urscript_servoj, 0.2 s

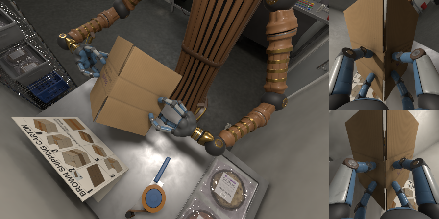R joints 76 44 -78 84 133 -87 -2, 625 -276 1111, 3 100 0, 99 -3 11, 74, tips 0 -45 178, 47 0 177, 0 49 178, -48 0 177. L joints 63 44 -86 93 131 -67 -1, 637 67 1112, -4 -100 -1, -99 4 -11, 81, tips 0 45 178, 55 -1 178, 0 -56 178, -44 1 178. Torso joints 453. Base. Camera 904 208 1700, -41 -18 -89, -56 82 9
servoj([1.3230, 0.7728, -1.3627, 1.4676, 2.3164, -1.5148, -0.0432]) # right
rq_move(159) # right
set_thumb([0.000, -0.045, 0.178]) # right
set_index([0.047, 0.000, 0.177]) # right
set_middle([0.000, 0.049, 0.178]) # right
set_ring([-0.048, 0.000, 0.177]) # right
servoj([1.1050, 0.7622, -1.4932, 1.6181, 2.2909, -1.1659, -0.0175]) # left
rq_move(149) # left
set_thumb([0.000, 0.045, 0.178]) # left
set_index([0.055, -0.001, 0.178]) # left
set_middle([0.000, -0.056, 0.178]) # left
set_ring([-0.044, 0.001, 0.178]) # left
set_torso([0.453])
set_base([0.000, 0.000, 0.0000])

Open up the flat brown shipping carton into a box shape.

servoj([1.3079, 0.8145, -1.3818, 1.4257, 2.3702, -1.5128, 0.1244]) # right
rq_move(163) # right
set_thumb([0.000, -0.044, 0.177]) # right
set_index([0.047, -0.001, 0.177]) # right
set_middle([0.000, 0.047, 0.177]) # right
set_ring([-0.047, 0.000, 0.177]) # right
servoj([1.0722, 0.7970, -1.5120, 1.6036, 2.3363, -1.1269, 0.1574]) # left
rq_move(151) # left
set_index([0.054, 0.000, 0.178]) # left
set_middle([0.000, -0.055, 0.178]) # left
set_ring([-0.041, 0.000, 0.177]) # left
set_torso([0.452])
set_base([0.000, 0.000, 0.0005])
